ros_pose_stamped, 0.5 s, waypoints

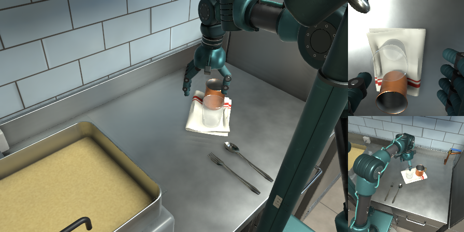R 153 573 154, 0 0 -100, -62 78 1, 96, tips 0 -59 144, 35 55 147, 12 56 146, -12 56 146, -35 56 146. Camera -486 67 697, 54 55 -64, 73 -68 4
pose: {position: {x: 0.1532, y: 0.5733, z: 0.1538}, orientation: {x: 0.330, y: -0.944, z: -0.003, w: 0.000}}
gripper: {position: 0.0961}
thumb: {thumb_x: 0.0000, thumb_y: -0.0586, thumb_z: 0.1440}
index: {index_x: 0.0345, index_y: 0.0555, index_z: 0.1468}
middle: {middle_x: 0.0115, middle_y: 0.0556, middle_z: 0.1464}
ring: {ring_x: -0.0115, ring_y: 0.0558, ring_z: 0.1465}
little: {little_x: -0.0345, little_y: 0.0559, little_z: 0.1465}

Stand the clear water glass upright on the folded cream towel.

pose: {position: {x: 0.0850, y: 0.6180, z: 0.1882}, orientation: {x: 0.330, y: -0.944, z: -0.002, w: 0.001}}
gripper: {position: 0.0960}
thumb: {thumb_x: 0.0000, thumb_y: -0.0584, thumb_z: 0.1441}
index: {index_x: 0.0345, index_y: 0.0555, index_z: 0.1467}
middle: {middle_x: 0.0115, middle_y: 0.0557, middle_z: 0.1463}
ring: {ring_x: -0.0115, ring_y: 0.0560, ring_z: 0.1464}
little: {little_x: -0.0345, little_y: 0.0555, little_z: 0.1470}
